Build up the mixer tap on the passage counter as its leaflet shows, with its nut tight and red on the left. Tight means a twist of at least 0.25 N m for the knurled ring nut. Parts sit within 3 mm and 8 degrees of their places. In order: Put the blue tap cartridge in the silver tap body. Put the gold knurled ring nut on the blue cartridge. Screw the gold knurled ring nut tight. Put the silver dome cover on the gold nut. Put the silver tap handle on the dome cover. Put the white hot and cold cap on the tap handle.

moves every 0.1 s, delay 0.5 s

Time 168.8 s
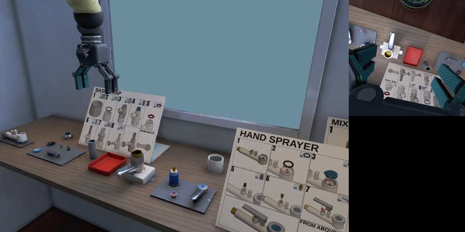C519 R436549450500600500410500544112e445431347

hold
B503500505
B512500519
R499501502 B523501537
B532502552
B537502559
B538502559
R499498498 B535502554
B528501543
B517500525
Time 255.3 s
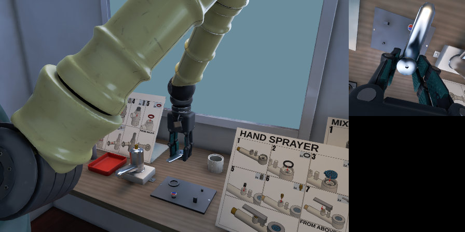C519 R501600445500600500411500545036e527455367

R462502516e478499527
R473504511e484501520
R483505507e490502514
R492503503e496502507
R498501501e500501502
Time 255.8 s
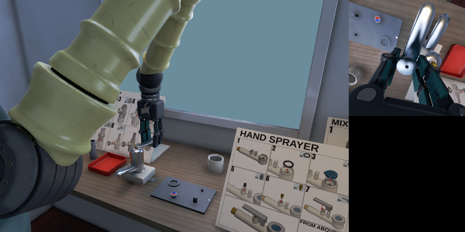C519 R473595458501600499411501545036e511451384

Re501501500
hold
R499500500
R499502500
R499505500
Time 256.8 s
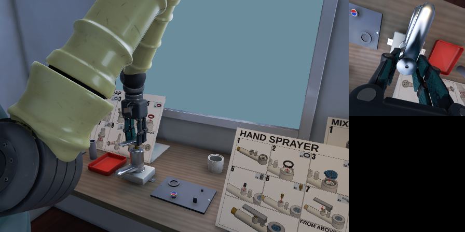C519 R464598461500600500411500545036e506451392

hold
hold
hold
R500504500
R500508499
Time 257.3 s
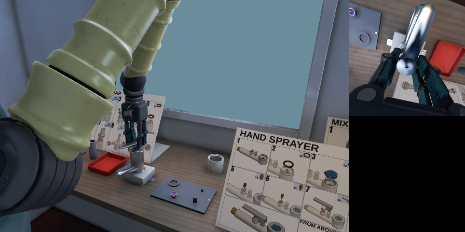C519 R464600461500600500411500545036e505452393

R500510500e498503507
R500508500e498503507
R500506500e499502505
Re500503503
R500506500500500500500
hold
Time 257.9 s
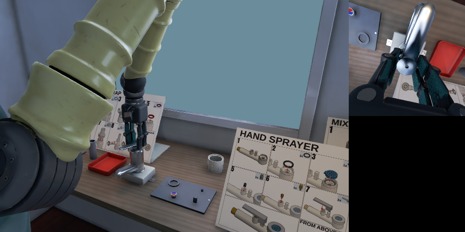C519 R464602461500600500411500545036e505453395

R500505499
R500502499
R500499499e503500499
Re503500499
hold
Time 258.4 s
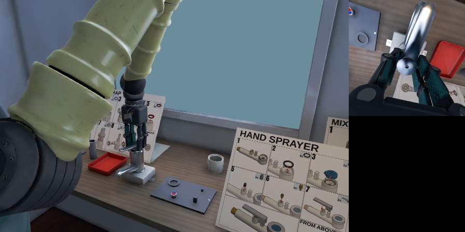C519 R464602461500600500411500545036e504453395

hold
R500500500500500500515
R500500500500500500514
hold
hold
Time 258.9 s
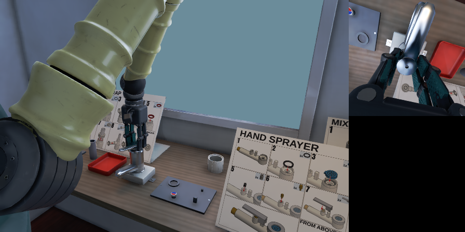C519 R464602461500600500411500545036e505453395

hold
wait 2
R499500500
hold
hold
R500491500
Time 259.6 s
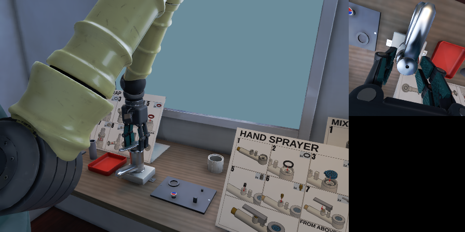C519 R464602461500600500411500545050e505453395

R503481499500500500484
R512475495500499500500e517495474
R522477490500496500500e525498467
R532489483500493500500e530503466
R536502475500490500500e533507468
R534513471500488500500e531510473
R531521469500488499500e526511479
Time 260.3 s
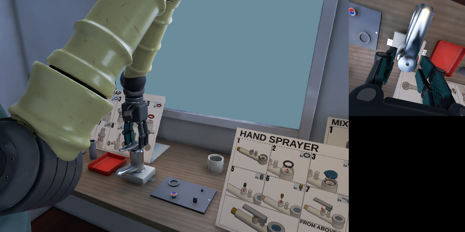C519 R465597461500600500411500545041e508451389

R529526468499488499500
R526528468499488499500
R525529470500488499500
R524529472500489499500e518513490
R520526475500491500500e517513492
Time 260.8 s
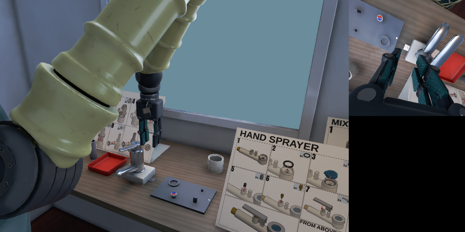C519 R482596449499600501405499530034e524455372

R516522479500493500500e511509496
R511516486e505505500
R506511492e502504503
R502505496e500501503
Re499500502
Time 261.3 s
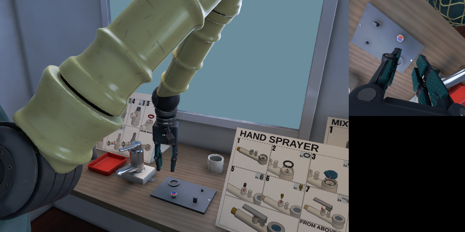C519 R496612432500600500400500509034e535462365

R500500500
hold
R499501500
R499509500500499500500
R500518499
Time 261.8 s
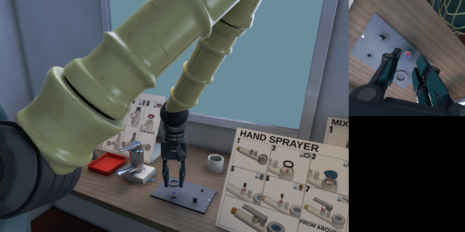C519 R500618427500600500400500504034e537464365

R500522499e499509521
R500520499e499509519
R499514499e499507515
R499509499e499505510
Re499503505
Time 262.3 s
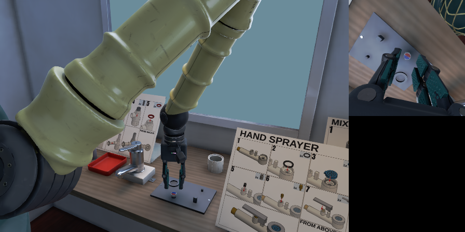C519 R500622427500600500400500503034e536465369

R500501500
hold
R499500500500500500476
hold
hold
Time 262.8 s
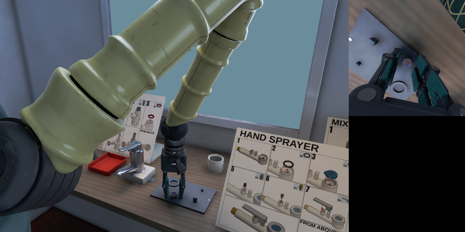C519 R500630426500600500400500503034e536468376

hold
hold
R500499500500500500494
hold
hold
hold
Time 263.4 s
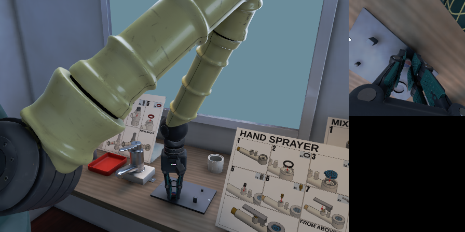C519 R500630426500600500400500503015e536468377

R499491500
R499482500500501500500
R496477502500503500500e498489483
R493476506500506500500e496490486
R491478509499511499500e492489493
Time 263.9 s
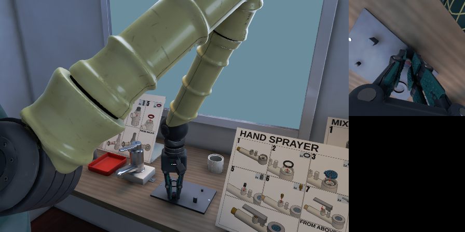C519 R500629426500600500400500503015e536468376

R490480510499516500500
R489481511500519500500
R489482511500519500500
R489483510500519500500
R490483510500519500500e487489499
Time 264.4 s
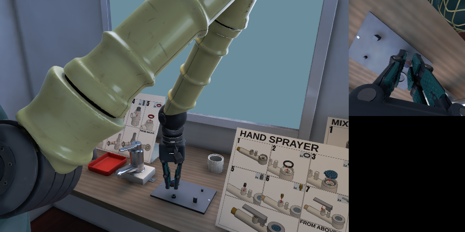C519 R498618428500600500401500513015e534462369

R490483510500518500500
R489484510500518501500
R488484511500519501500
R488484511500519500500e483487503
R489484511500518500500e483488503
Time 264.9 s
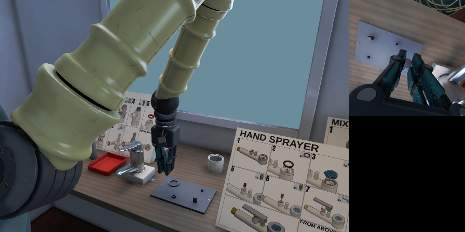C519 R492609434501600500412501547015e525455370

R489485511500518500500e482488503
R488486511500519500500e481489503
R487486511501519500500e480489503
R487486512501518500500
R487486512500518500500
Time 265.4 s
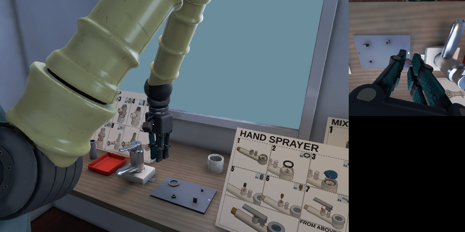C519 R486600440500600500433500574015e516448372

R486489513500519500500
R485490514500519500500
R484492514500518501500e480494510
R484494514500518501500e480496511
R484498514500519500500e476496514
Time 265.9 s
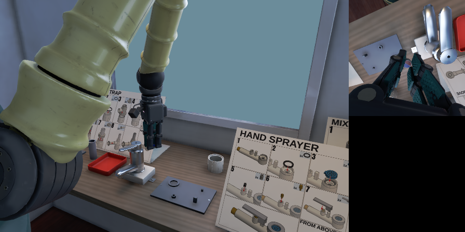C519 R480592447501600500462500593015e504442374

R483502514500519500500e474497517
R481507514501518500500e473499521
R482510514501516500500
R487511511500510500500
R492511506500505500500
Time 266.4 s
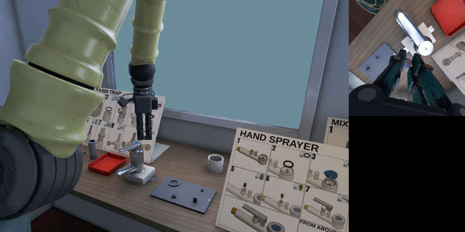C519 R472589454500600500497500600015e491438381

R496507503
hold
hold
hold
R500502500
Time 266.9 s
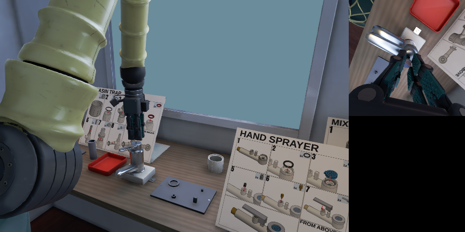C519 R464594461501600500521500598015e479439392

R500504500
R501506500
R501505499
R500503500
R499500500500501500500
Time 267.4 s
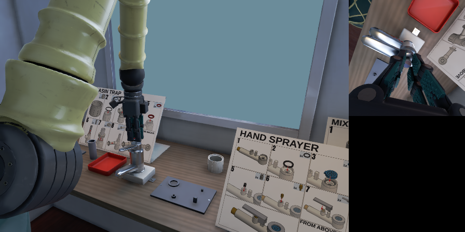C519 R464595461501600500521500598015e479439393

hold
hold
R500502500
R500505500
R500505500
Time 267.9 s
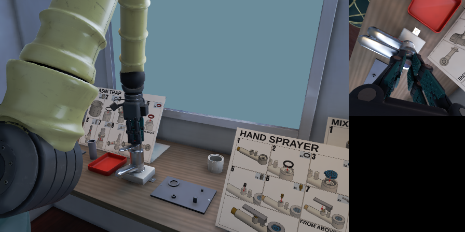C519 R464597461500600500522500598015e479440395

R500506499
hold
hold
R500504500500500500529
R500502499
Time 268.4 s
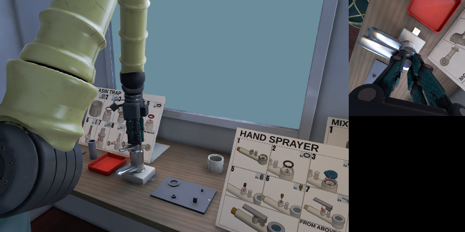C519 R464597461500600500522500598015e478440395

hold
R500500499
hold
hold
hold
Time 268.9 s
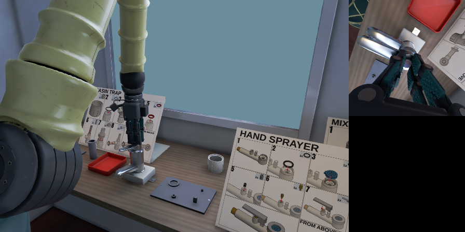C519 R464598461501600501522499598028e478440395

hold
R500490500500500500526
R500478500e508492481
R503465499
R507459497
R510461497
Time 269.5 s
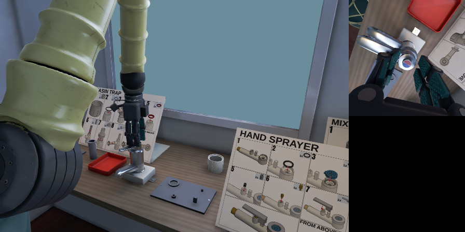C519 R464598461500600500522499598043e478440395

R511469498e514493473
R510479499e513497481
R508487499e507498489
R504494499e502499495
Re500500499
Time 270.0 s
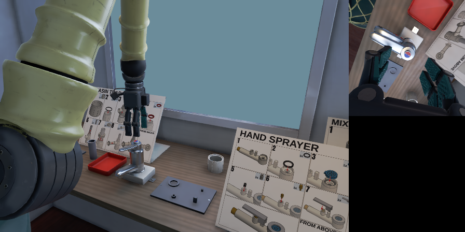C519 R467580460500600501522499598070e482434380

hold
hold
hold
hold
hold
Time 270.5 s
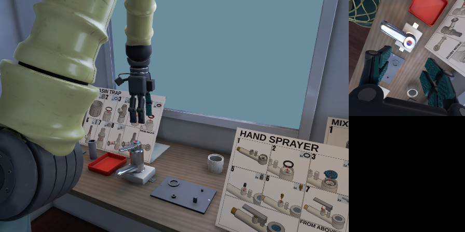C519 R471574460500600501522499598070e486433374

hold
hold
hold
hold
hold
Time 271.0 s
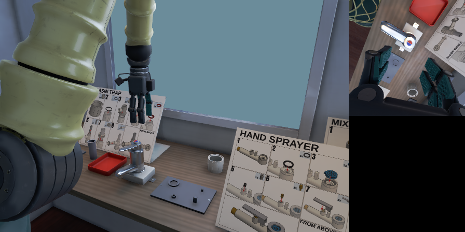C519 R471574460500600500522500598070e486433374

hold
hold
hold
hold
hold
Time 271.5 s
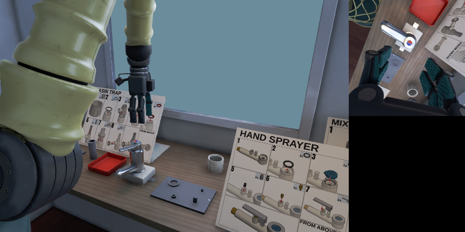C519 R471574460500600500522500598070e486433374

done
